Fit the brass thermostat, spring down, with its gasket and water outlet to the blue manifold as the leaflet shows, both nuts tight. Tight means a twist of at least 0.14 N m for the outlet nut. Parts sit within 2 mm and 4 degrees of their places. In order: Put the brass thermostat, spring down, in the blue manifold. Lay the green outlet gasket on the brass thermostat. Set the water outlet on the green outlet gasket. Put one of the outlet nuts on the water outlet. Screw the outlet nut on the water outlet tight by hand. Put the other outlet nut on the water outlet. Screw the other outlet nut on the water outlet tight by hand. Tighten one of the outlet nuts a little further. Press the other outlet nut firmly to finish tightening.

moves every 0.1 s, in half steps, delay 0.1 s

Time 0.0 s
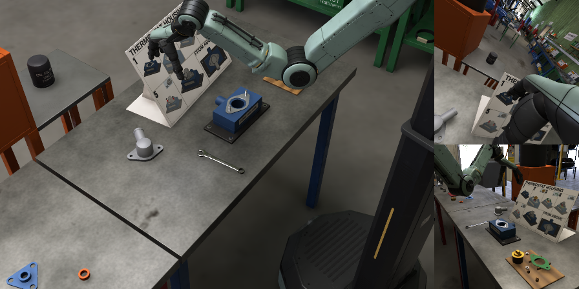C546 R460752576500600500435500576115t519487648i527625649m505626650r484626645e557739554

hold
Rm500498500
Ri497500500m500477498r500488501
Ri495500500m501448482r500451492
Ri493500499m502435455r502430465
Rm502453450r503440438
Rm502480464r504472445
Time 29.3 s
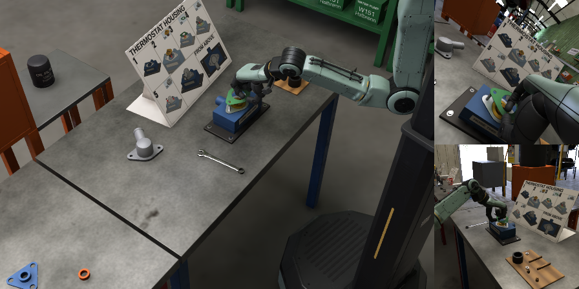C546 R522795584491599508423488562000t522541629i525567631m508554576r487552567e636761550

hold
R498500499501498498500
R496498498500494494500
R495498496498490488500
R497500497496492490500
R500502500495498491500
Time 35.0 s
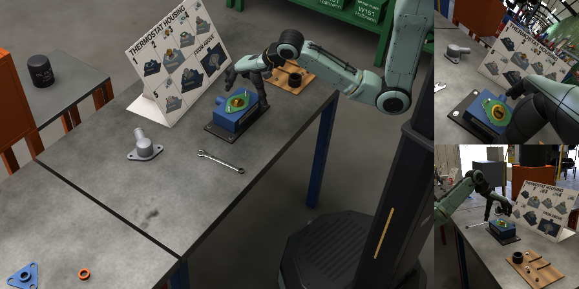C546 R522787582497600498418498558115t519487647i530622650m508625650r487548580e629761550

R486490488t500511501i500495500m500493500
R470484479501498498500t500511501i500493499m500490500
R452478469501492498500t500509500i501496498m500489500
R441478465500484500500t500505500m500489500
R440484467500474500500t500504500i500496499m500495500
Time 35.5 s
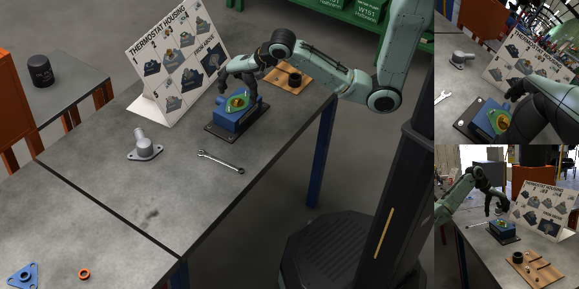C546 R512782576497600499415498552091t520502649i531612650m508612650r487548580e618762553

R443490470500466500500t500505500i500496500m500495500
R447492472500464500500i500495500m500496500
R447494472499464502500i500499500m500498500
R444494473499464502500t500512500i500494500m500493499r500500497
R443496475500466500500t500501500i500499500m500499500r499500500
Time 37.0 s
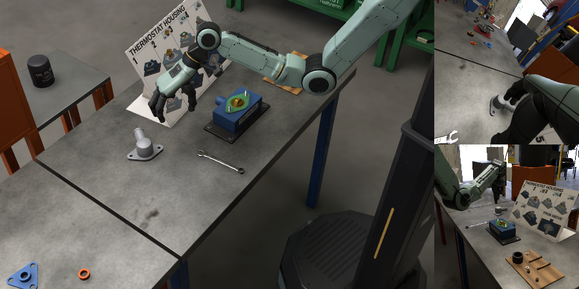C546 R465781554500600500409500458080t520507649i531606650m508605650r487548580e573749559

R441506480501466503500
R441508480501468503500
R445506482499470502500
R449506483500474500500
R449508483500482500500
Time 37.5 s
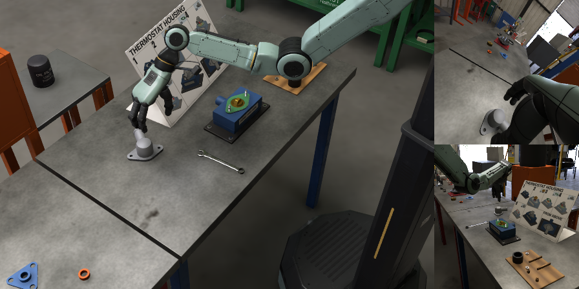C546 R449783548500600500427500431080t520507649i531606650m508605650r487548580e554736561

R452510485499490502500
R463508489
R479504493
R493502497
hold
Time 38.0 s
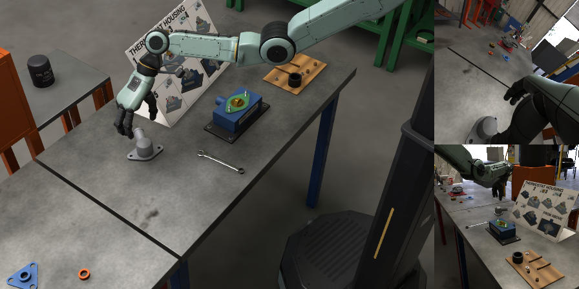C546 R439785545500600500432500426080t520507649i531606650m508605650r487548580e542723561

hold
hold
R499512502e500510500
R500528500e497526501
R500540500500498500500e500536500
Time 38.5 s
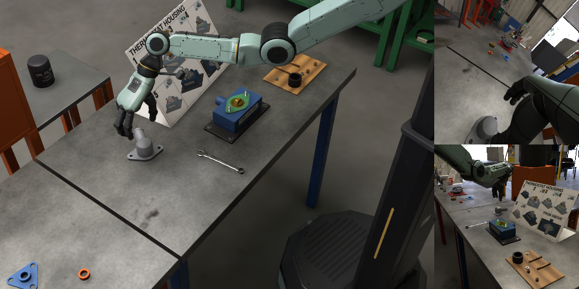C546 R439788545500600500432500427080t520507649i531606650m508605650r487548580e542725561

R500542500e500540500
R500536500e500542500
R500524500e500532500
hold
hold
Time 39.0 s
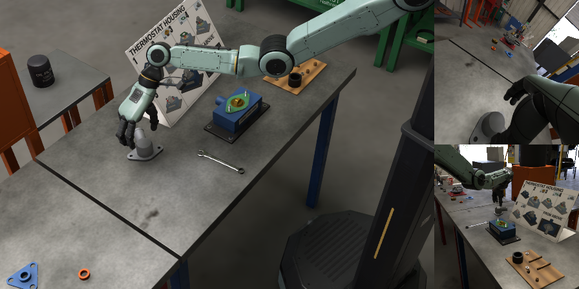C546 R439796545499600500433500426080t520507649i531606650m508605650r487548580e541734561

hold
hold
R502512501
R502526501
R502538501500502500500
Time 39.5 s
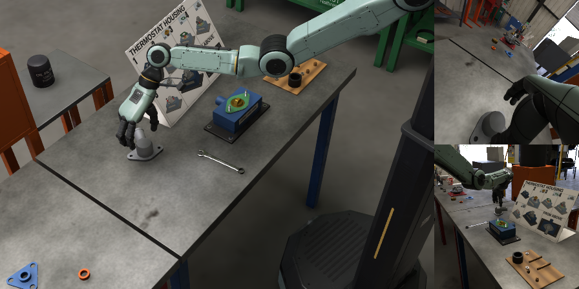C546 R439798545499600500433500426080t520507649i531606650m508605650r487548580e541734561

R502542501
R502540501
R497530501
R497520501
R500512500
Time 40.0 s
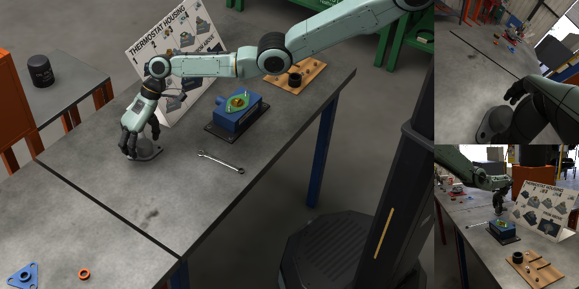C546 R439808545500600500432500427080t520507649i531606650m508605650r487548580e540731561

R502508501
hold
hold
Rt500501500i500499500m500498500
Rt500504500i500495500m500495500
hold
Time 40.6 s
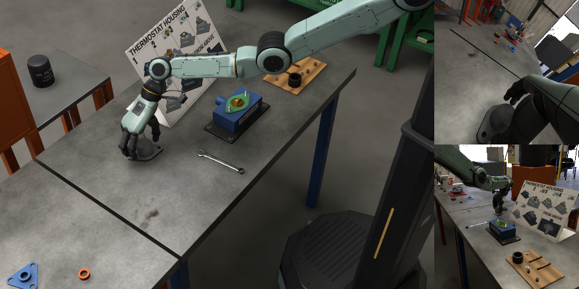C546 R439809545499600500432500427077t520508649i531604650m508603650r487548580e540731561

Rt500504500i500495500m500495500
Rt500504500i500495500m500495500
Rt500504500i500495500m500495500
Rt500504500i500495500m500495500
Rt500504500i500495500m500495500
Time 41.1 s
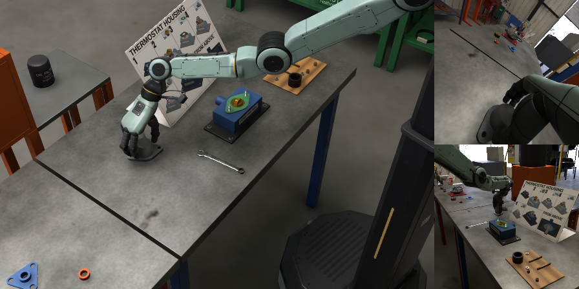C546 R439809545499600500432500427064t520514649i531597650m508596650r487548580e540731561

Rt500504500i500495500m500495500
Rt500504500i500495500m500495500
Rt500504500i500495500m500495500
Rt500504500i500495500m500495500
Rt499500500i500495500m500495500
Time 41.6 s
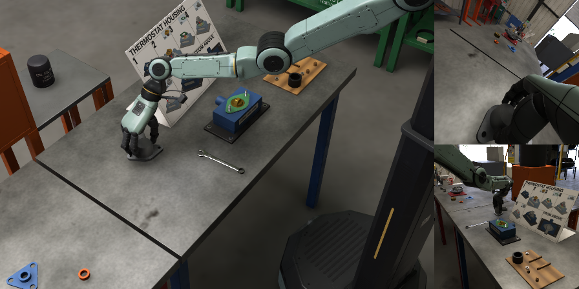C546 R439809545499600500432500427050t520519649i531588650m508588650r487548580e540731561

Rt500499500i500495500m501500500
Rt500510499i500496499m500496499r500500498
Rt501521496i499493498m500493497r500500496
Rt502529494i499490497m499489496
Rt502526495i499489498r500500496
Rt502526494i498486497m500487496r500500497
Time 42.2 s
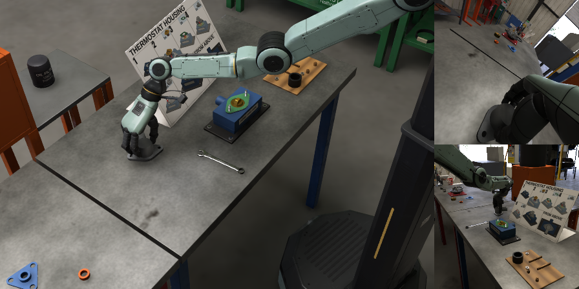C546 R439809545499600500432500427046t520522648i531587650m508586649r487548576e540731561

Rr500500497
Rr500500497
hold
Rr500501497
hold
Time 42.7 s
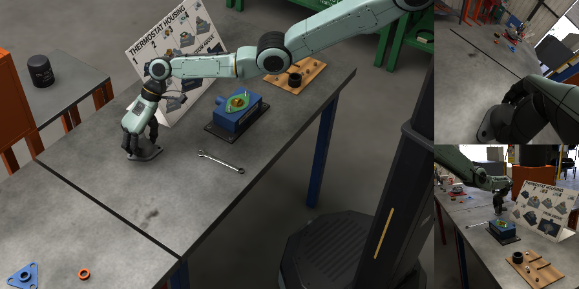C546 R439809545499600500432500427046t520522648i531587650m508586649r487548572e540731561

R500490500r500501497e498488499
R500476500e498476499
R500460500r500501498e500466500
R503448499e503464499
R502444501r500502499e503462499
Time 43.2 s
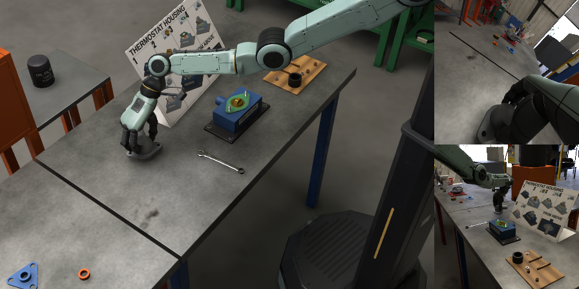C546 R439803545499600500432500427046t520522648i531587650m508586649r487550568e540725561

R502450501e500460500
R500454500e500458500
R500456500e498458499
R500456500e498458499
R500458500e498458499
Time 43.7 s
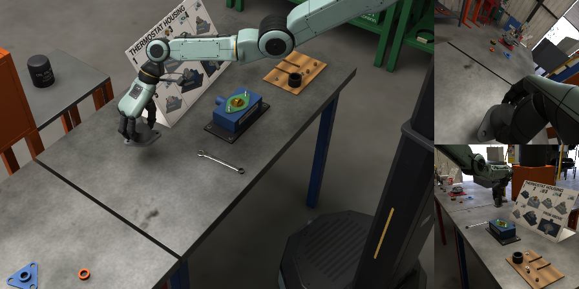C546 R439791545499600500432500427046t520522648i531587650m508586649r487552567e540716561

R500458500e498458499
R502464501e498456499
R500478500e496462500
hold
hold
